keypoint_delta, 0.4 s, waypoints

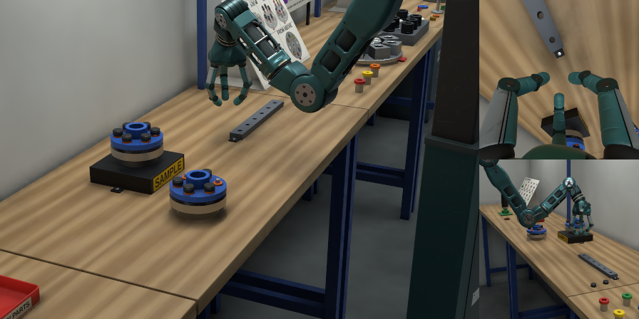R -25 640 1913, 0 100 -1, 18 -1 -98, 35, tips 0 -26 153, 22 13 152, -23 13 152. Base. Camera 760, 0 39 92, 100 -1 0

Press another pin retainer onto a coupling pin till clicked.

R573518631509499507489500497t500500500i500500500m501499500 B500500500
